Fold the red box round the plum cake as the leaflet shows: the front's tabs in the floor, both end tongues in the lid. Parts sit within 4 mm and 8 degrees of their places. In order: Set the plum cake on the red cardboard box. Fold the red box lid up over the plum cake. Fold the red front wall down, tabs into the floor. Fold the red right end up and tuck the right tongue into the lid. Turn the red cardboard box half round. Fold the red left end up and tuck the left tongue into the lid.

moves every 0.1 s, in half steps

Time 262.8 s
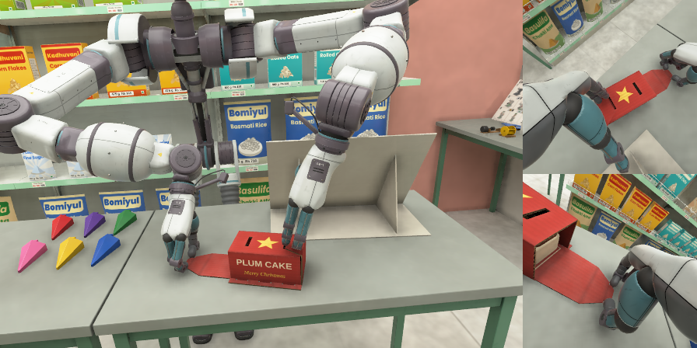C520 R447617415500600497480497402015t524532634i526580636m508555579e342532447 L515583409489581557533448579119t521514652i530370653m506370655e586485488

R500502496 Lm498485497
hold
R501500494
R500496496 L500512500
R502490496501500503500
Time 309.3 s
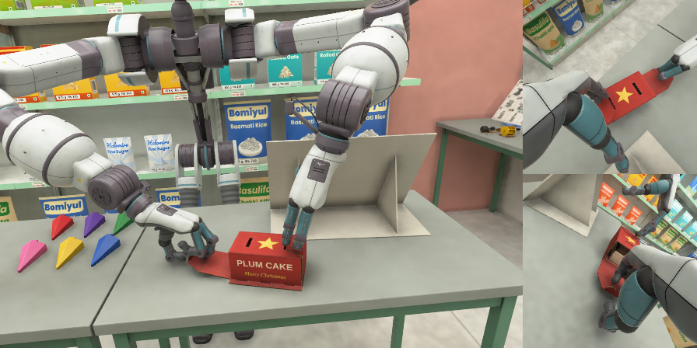C520 R452614414520598495596480479021t524529633i525588635m509554593e323510450 L515583408489582557533449579119t521514652i530370653m506369655e586485489

R506492496497500480500e468554533 Lm499490498
R506496496496500482500 L501512503
R506498496497500485500
R506498496497500487500
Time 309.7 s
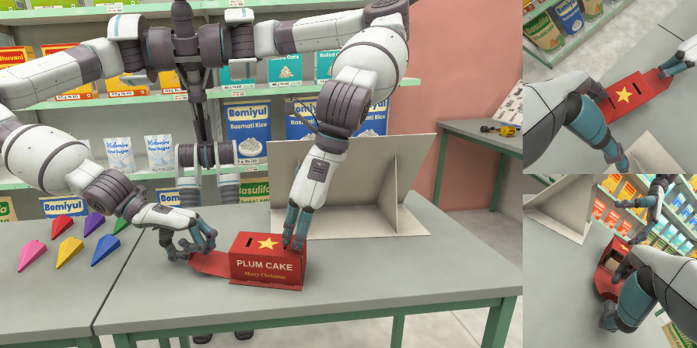C520 R454612413532594492592467480021t524529633i525588635m509554593e317520456 L515583408489581557533449579119t521514652i530370653m506369654e586485489

L499514502
hold
Lm499491498
hold
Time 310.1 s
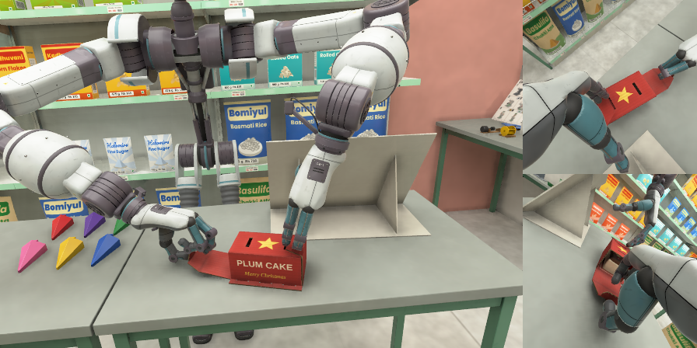C520 R454612413535593492591464480021t524529633i525588635m509554593e316524458 L515583408489581557533449579119t521514652i530370653m506369654e586485488

hold
hold
Lm499491499
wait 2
R502502501
hold
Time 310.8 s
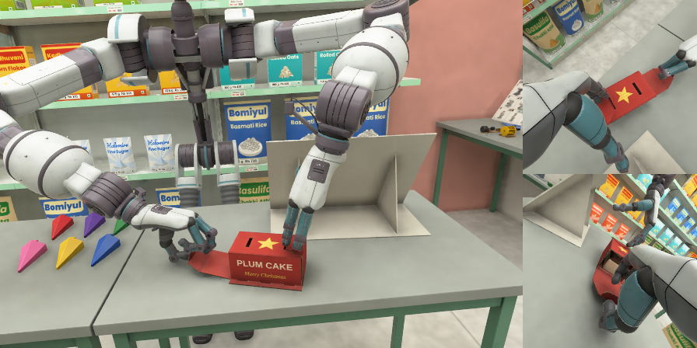C520 R455612413535593492591464480021t524529633i525588635m509554593e316524458 L515583408489581557533449579119t521514652i530370653m506369654e586485488

hold
Lm499492500
hold
hold
L501512503
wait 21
Lm498492499
hold
hold
hold
Lm499493499
hold
hold
R499500497
R498496499
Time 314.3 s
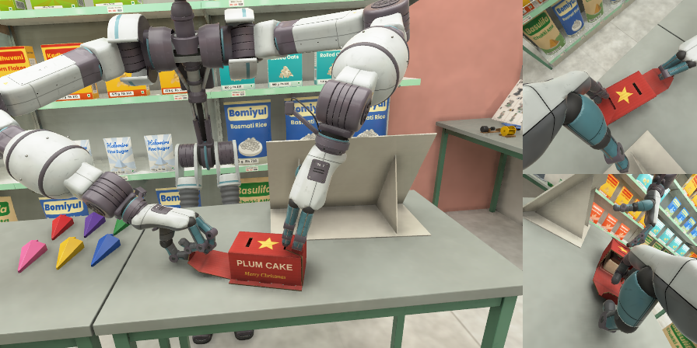C520 R455612413535593492591464480021t524529633i525588635m509554593e316524458 L515583408489581557533449579119t521514652i530370653m506370654e586485488

R500492500
R501488498 L501514503
R502488496
R502490496
